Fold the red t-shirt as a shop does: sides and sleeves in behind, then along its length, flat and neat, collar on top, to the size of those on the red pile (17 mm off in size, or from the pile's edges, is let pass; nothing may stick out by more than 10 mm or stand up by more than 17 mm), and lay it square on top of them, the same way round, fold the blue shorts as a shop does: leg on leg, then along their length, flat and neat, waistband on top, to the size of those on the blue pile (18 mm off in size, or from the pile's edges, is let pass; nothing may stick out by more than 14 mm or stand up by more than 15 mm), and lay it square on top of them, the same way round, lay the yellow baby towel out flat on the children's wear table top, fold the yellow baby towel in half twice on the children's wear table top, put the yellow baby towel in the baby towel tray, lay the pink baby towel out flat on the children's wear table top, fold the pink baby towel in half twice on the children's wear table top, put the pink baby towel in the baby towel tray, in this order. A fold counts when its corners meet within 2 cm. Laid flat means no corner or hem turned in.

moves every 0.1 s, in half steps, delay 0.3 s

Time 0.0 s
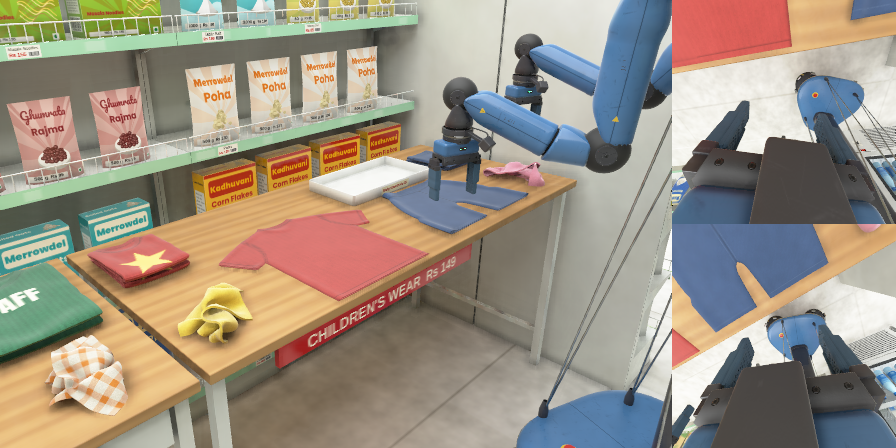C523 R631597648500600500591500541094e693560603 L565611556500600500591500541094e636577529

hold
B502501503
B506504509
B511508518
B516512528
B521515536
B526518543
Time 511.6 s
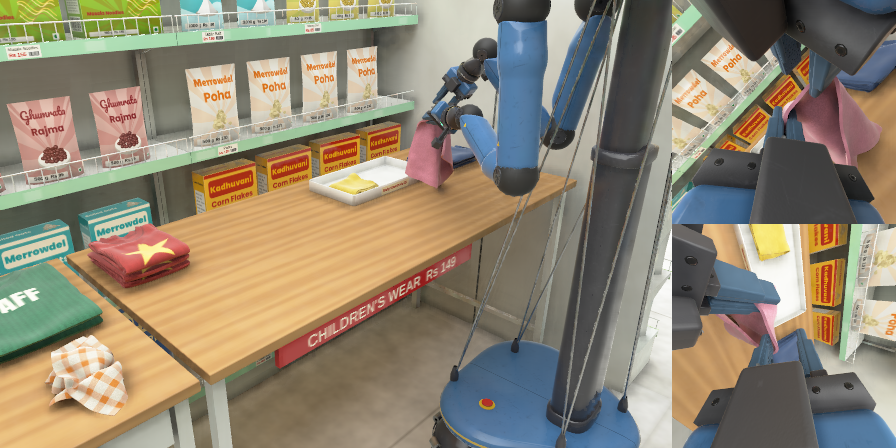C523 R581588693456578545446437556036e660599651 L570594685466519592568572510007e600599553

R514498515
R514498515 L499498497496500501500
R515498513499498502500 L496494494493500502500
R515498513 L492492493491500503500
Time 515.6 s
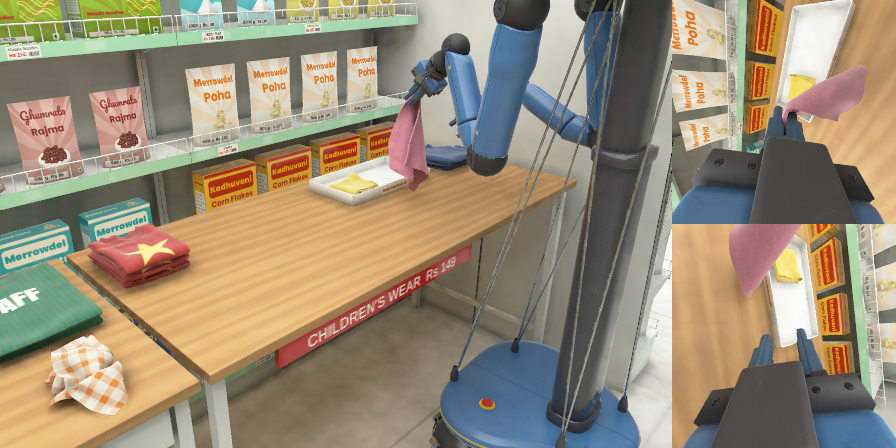C523 R595608698425564516450430551036e687598631 L553578671457570557549571450007e592598589

hold
hold
hold
hold
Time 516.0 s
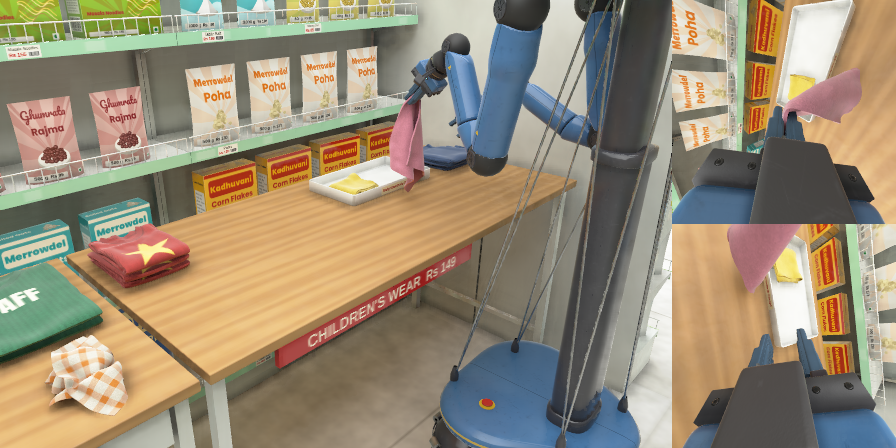C523 R595608698425564516450430551036e687598631 L553578671457570557549571450007e592598589

hold
hold
hold
hold
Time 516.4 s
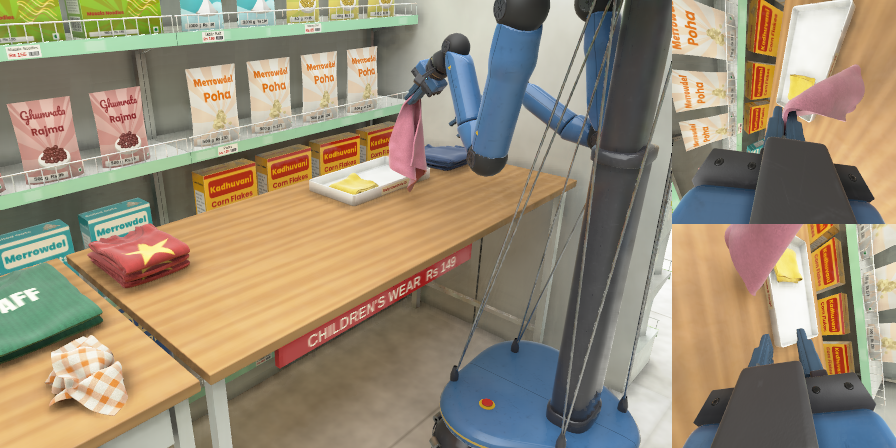C523 R595608698425564516450430551036e687598631 L553578671457570557549571450007e592598589

hold
hold
hold
hold
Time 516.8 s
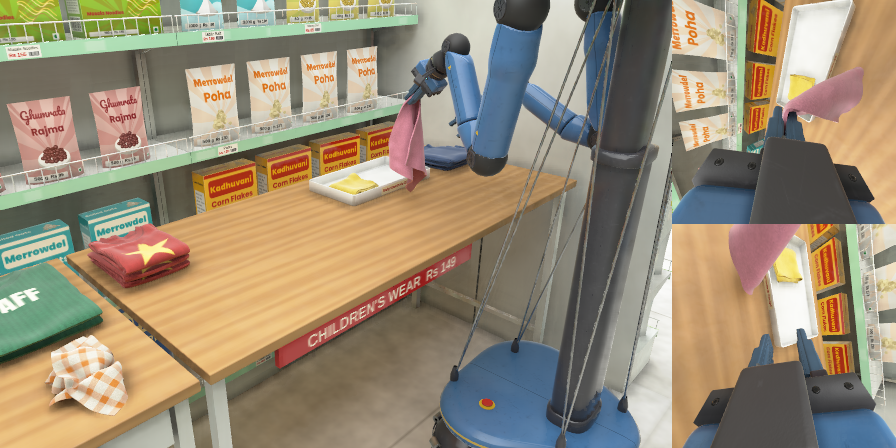C523 R595608698425564516450430551036e687598631 L553578671457570557549571450007e592598589

hold
hold
hold
hold
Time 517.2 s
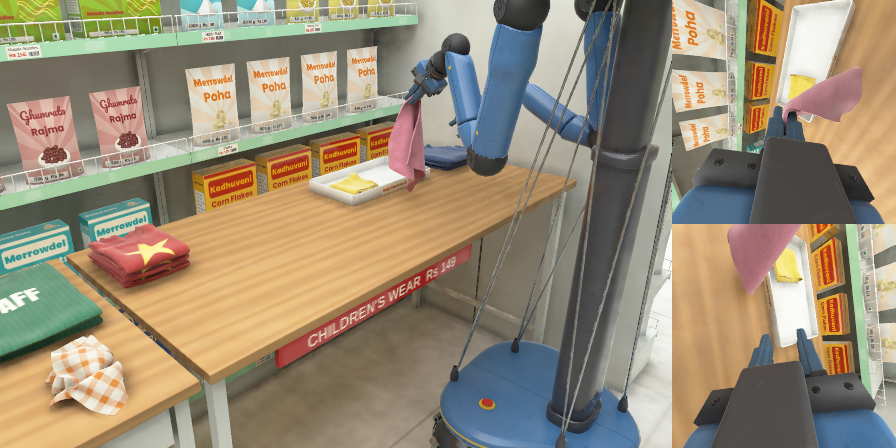C523 R595608698425564516450430551036e687598631 L553578671457570557549571450007e592598589

hold
hold
hold
hold
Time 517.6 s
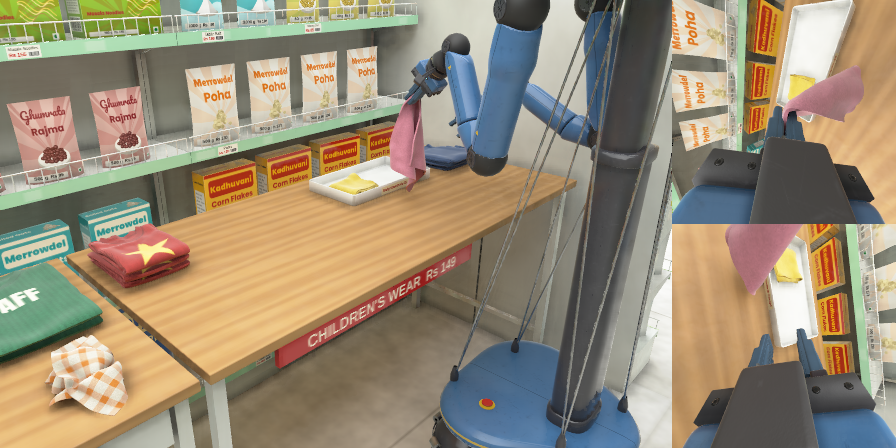C523 R595608698425564516450430551036e687598631 L553578671457570557549571450007e592598589

hold
hold
hold
hold
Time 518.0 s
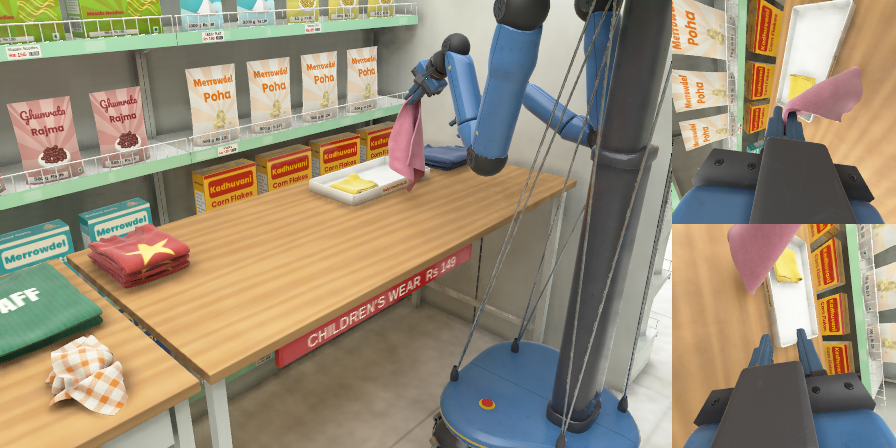C523 R595608698425564516450430551036e687598631 L553578671457570557549571450007e592598589

hold
hold
hold
hold
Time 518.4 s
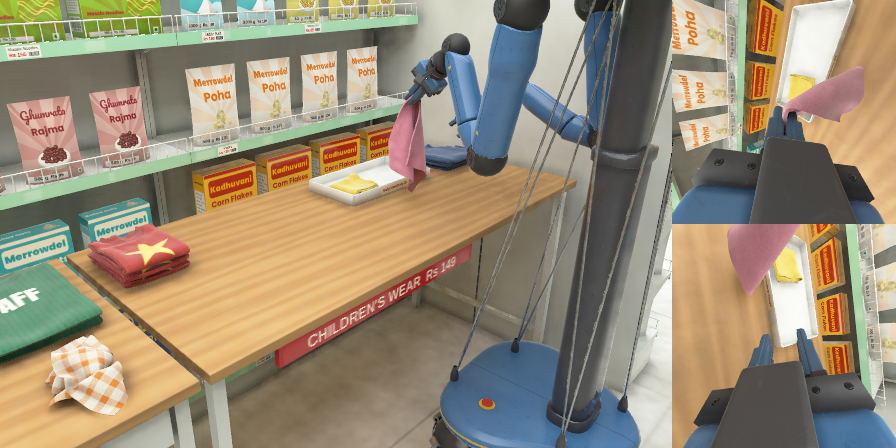C523 R595608698425564516450430551036e687598631 L553578671457570557549571450007e592598589

R499498497497502501500 L500500500503496497500
R499500496495504503500 L500500500504490493500
R500500494493504502500 L501500498507488492500
R500500494493504502500 L501498498508488490500
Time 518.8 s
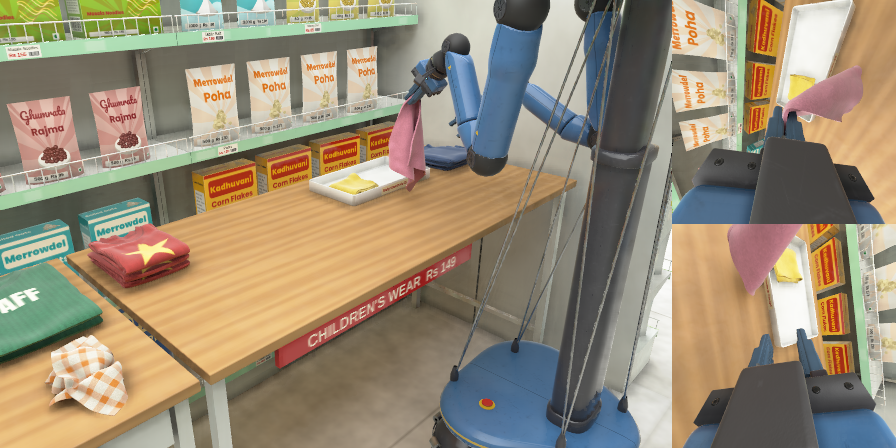C523 R594608698425564516451430552036e687598631 L553578671457570557551571451007e593598588

R500500494493504502500 L500498500508486490500
R499500491493504502500 L500498500510486491500
R499500491491504503500 L500500500510486489500
R500500494491504503500 L500500500511484487500
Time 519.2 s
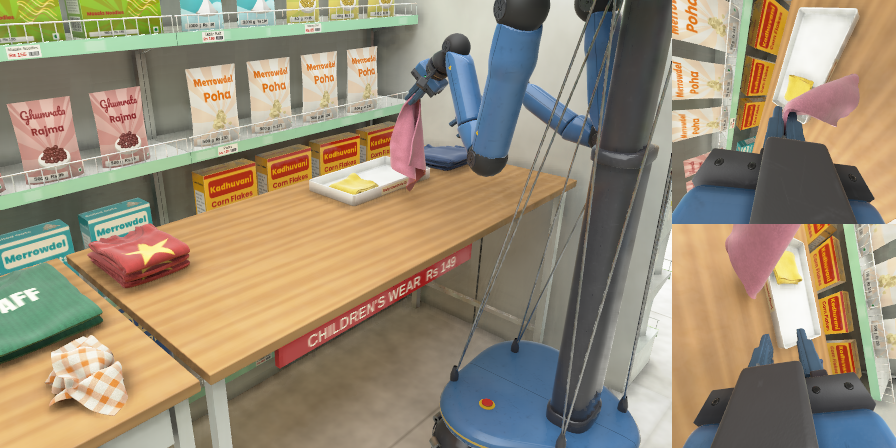C523 R594608697425564515454432557036e687597630 L553578671457570557560569460007e593598589

R500502494491504503500 L501498498511482487500
R499502491489506502500 L503498499511482487500
R498500489489506502500 L502498501513480487500
R498500489491506503500 L500500500513480485500
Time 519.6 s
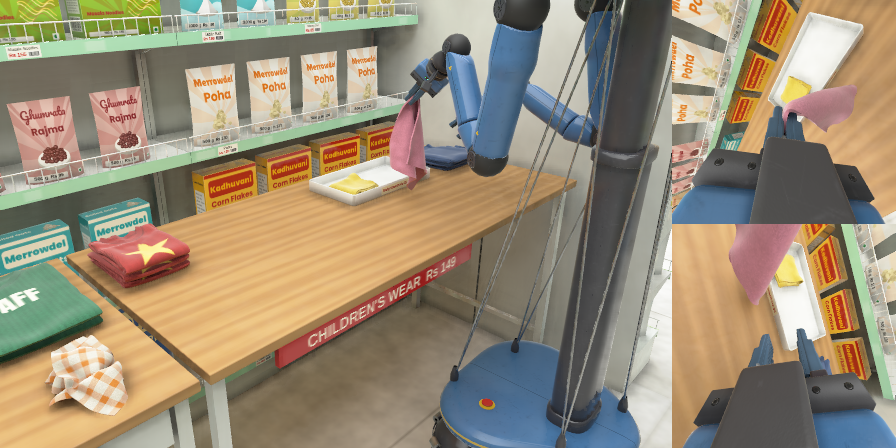C523 R594609695424563513457435563036e688597629 L553578671456570557571566474007e593598588

R499500489489506502500 L501500498513480485500
R499500489488506504500 L501498498513478485500
R499502489488506504500 L500498500514478484500
R500502487486506504500 L500498500514478484500
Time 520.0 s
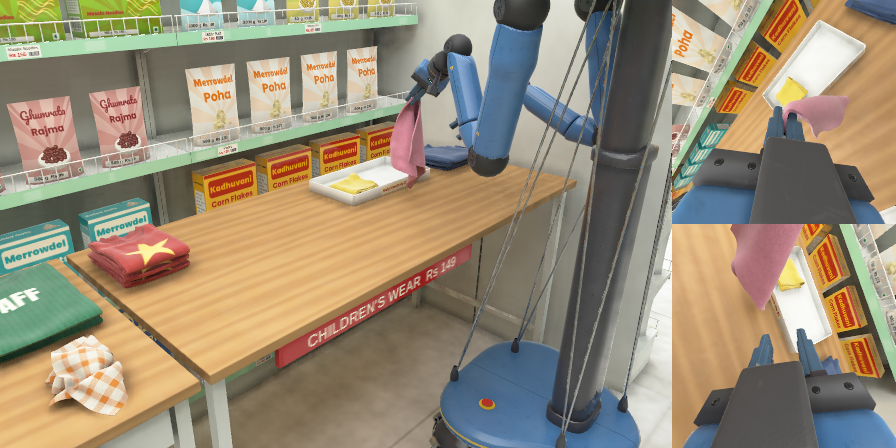C523 R594609693423563511462440571036e689597629 L553578671455569557580559492007e593598587

R498500487486506504500 L500500500514478484500
R498500489486506504500 L501500498515478482500
R498500489486508504500 L501498498515476482500
R500500487488508504500 L500498500515476482500
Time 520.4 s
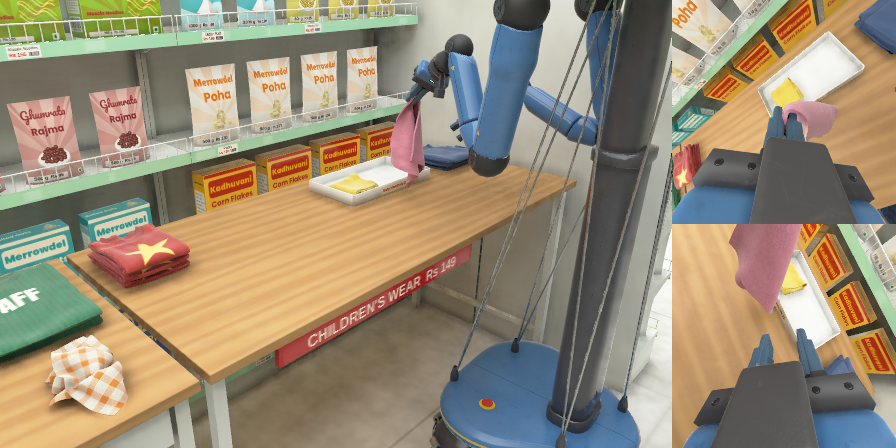C523 R593609690421561509468448579036e691596627 L553577671454568556587546515007e593598588

R500500487488506504500 L500498500514476484500
R498502487486506504500 L500498500514476484500
R498502487486508504500 L500498500516476482500
R498500489486508504500 L500500500516476482500
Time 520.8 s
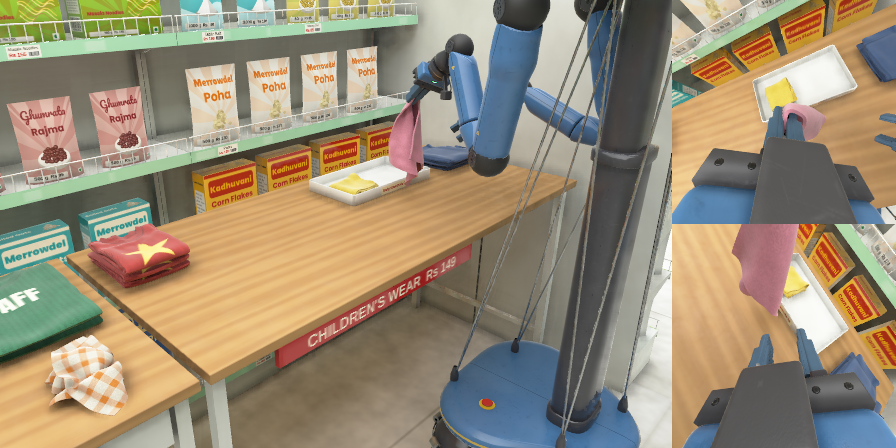C523 R593609687420560507474454585036e692596626 L553577670453569555588533534007e593598588

R498500487486506504500 L501500498515476482500
R498500487486506504500 L501498498515476482500
R500500487486506504500 L500498500516476482500
R500502487486508504500 L500498500514476484500
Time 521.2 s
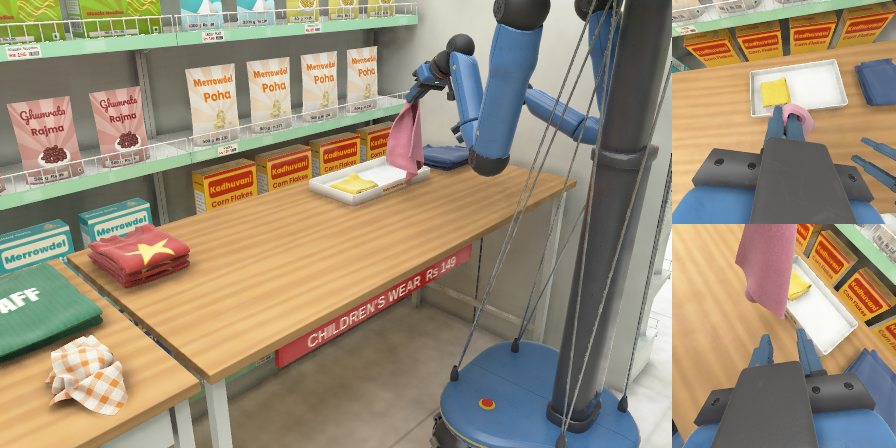C523 R593610684418558505480464591036e694595625 L553577670452569554582514555007e593598588

R498502489488508504500 L500498500514478484500
R498500489489506502500 L502498501514478484500
R499500489487506502500 L503500499514478484500
R499500489488506504500 L501500498514478484500
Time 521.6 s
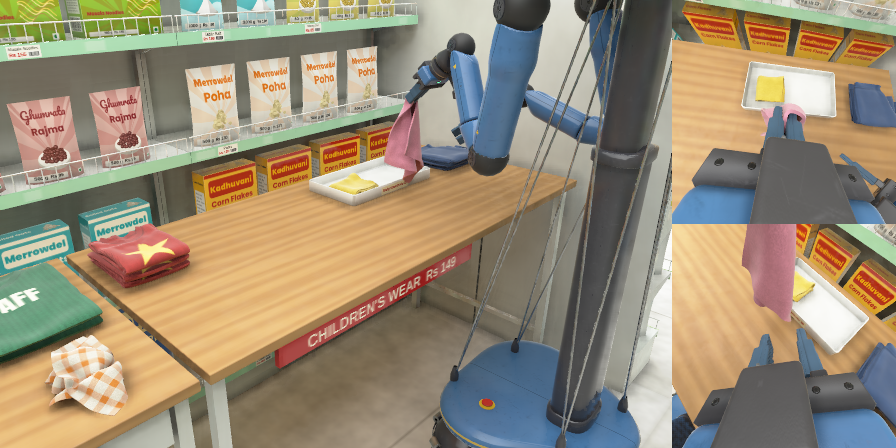C523 R592610682417556504487473595036e696594624 L553577670451569554571496570007e593598589

R499502489488506504500 L500498500513478485500
R499500489489506502500 L500498500513480485500
R499500489489506502500 L500500500511482485500
R499500491491506503500 L500500500511482487500
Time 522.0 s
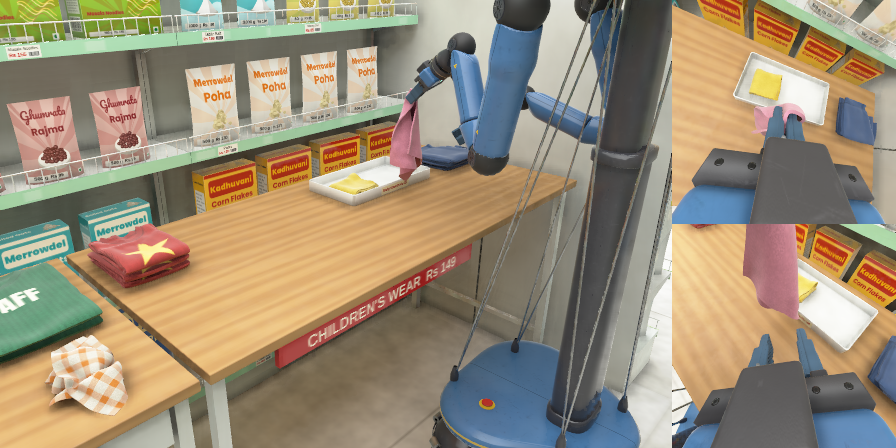C523 R592610680416554503491481598036e698593623 L554577670451569553559482579007e594598590

R499502491491504503500 L500500500510482489500
R499500491491504503500 L501500498510484489500
R499500491491504503500 L501498498510484489500
R499500491491504503500 L500498500510484489500
